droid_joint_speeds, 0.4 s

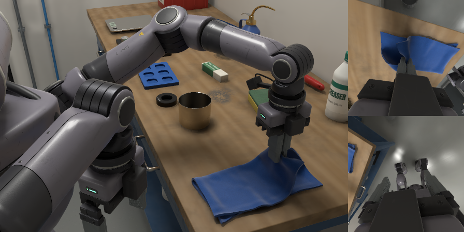R joints 114 3 -80 89 -66 101 -90, 340 34 1013, 0 0 -100, 0 -100 0, 94. L joints -49 136 48 74 119 -88 -22, 506 376 962, 0 2 -100, -66 -75 -1, 6. Torso joints 255. Camera 604 -294 1464, -38 75 -53, 90 44 -2

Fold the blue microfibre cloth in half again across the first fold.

[0.00, 0.00, 0.00, -0.01, 0.00, 0.00, 0.00, 0.00, 0.23, -0.04, 0.04, 0.36, 0.07, -0.06, 0.30, 0.92, 0.000]
